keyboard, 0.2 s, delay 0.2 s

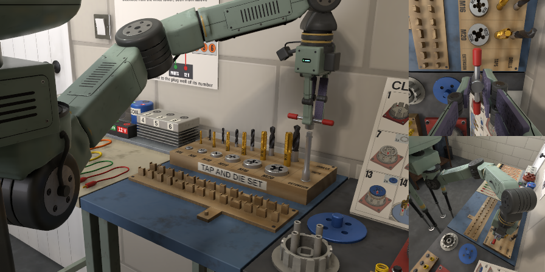R 229 228 879, 0 100 0, 61 0 79, 17. Base. Camera 416, 0 30 95, 100 -1 0

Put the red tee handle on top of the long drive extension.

> d1 f3 s1 x17
